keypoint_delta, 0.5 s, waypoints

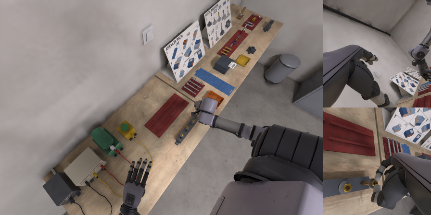R 245 849 390, 22 95 -21, -17 25 95, 1, tips 15 35 108, 22 57 109, 5 45 64, -12 43 57, -28 39 52. L -64 675 41, 28 43 86, -13 91 -40, 96, tips 15 12 123, 26 -105 124, 5 -106 125, -16 -106 122, -40 -102 103. Base. Head -52 63. Camera 1754, 0 89 45, 100 0 0

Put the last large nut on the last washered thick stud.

R500501500502497489498502510t500492500i501509500m500499504r500499503l500499503 L500500500t500500500 B500500500
